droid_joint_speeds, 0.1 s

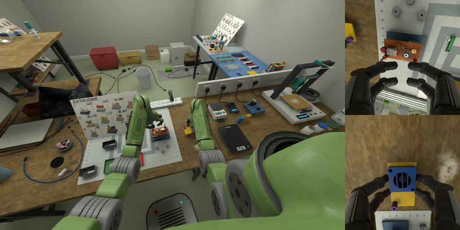R joints 14 -2 46 58 135 127 -54, 514 -302 43, 0 0 -100, -100 7 0, 54, tips 18 -35 146, 18 35 146, -18 35 146, -18 -35 146. L joints -22 24 23 64 145 125 72, 585 -47 117, 11 -20 -97, -1 98 -20, 19, tips 18 17 131, 18 -17 131, -18 -17 131, -18 17 130. Torso joints 847. Base. Camera 108 -24 789, 60 -18 -78, -29 -96 0

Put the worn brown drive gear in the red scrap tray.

[0.00, 0.00, 0.00, 0.00, 0.00, 0.00, 0.00, 0.69, 0.000, 0.000, 0.000, 0.000, 0.000, 0.000, 0.000, 0.000, 0.000, 0.000, 0.000, 0.000, 0.00, 0.00, -0.05, -0.01, 0.05, -0.08, 0.04, 0.92, 0.000, -0.030, -0.010, 0.000, 0.040, -0.020, 0.000, 0.040, -0.020, 0.000, -0.030, -0.010, 0.000, 0.000, 0.000, 0.00]
